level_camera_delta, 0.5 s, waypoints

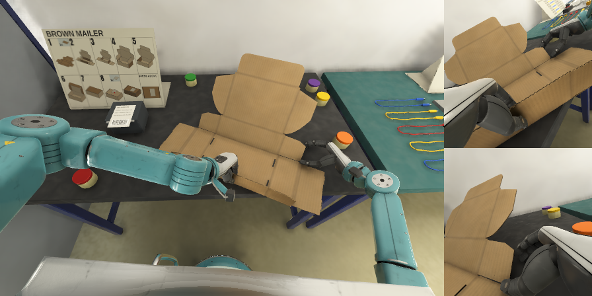R 293 528 355, -80 53 29, 28 -11 95, 47, tips 15 16 124, 21 77 126, 4 78 126. L 35 509 251, 25 96 -6, -40 4 -92, 0, tips 14 -40 124, 17 -52 124, 1 -53 125. Base. Head 4 54. Camera 1368, 0 81 59, 100 0 0

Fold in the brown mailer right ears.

R451473461500500500501t500500501i500501500m500501499 L499505500500499501500t508469485i503516493m504512495 B500500500
